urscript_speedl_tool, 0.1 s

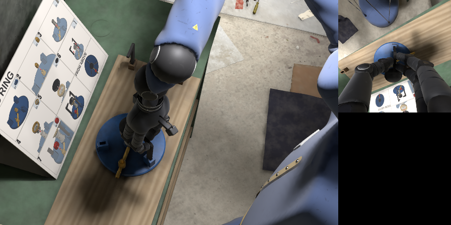R 18 1277 619, -2 100 -1, -74 -3 -67, 4, tips 0 -13 177, 15 13 178, -15 13 178. Camera 1428, 5 88 48, 100 -6 0

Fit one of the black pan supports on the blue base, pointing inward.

speedl(in_tool([0.000, 0.000, 0.000, 0.00, 0.00, 0.00]), a=5)
rq_move(241)
set_thumb([0.000, -0.015, 0.002])
set_index([0.000, 0.014, 0.002])
set_middle([0.000, 0.018, 0.001])
